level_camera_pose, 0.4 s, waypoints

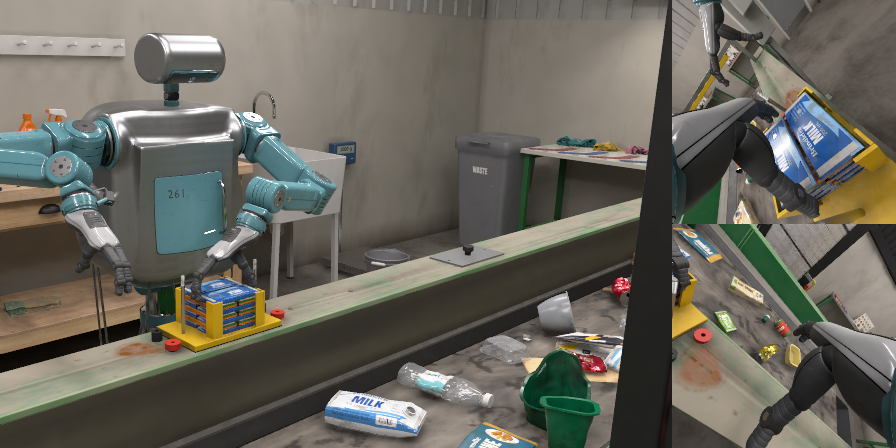R -415 441 1303, -5 100 -7, 71 -1 -70, 96, tips 15 -36 106, 22 130 107, 4 130 108. L -213 506 1480, 5 100 -7, 71 2 71, 96, tips 15 26 115, 21 -120 115, 4 -120 116. Base. Camera 593, 1 23 97, 100 -3 0
R396610576495600493571499430096t500500500i500500500m500500500 L447626620505600493571502571096t500500500i500500500m500500500 B500500500

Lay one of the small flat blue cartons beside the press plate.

L447627620t500495503i500507505m500506505
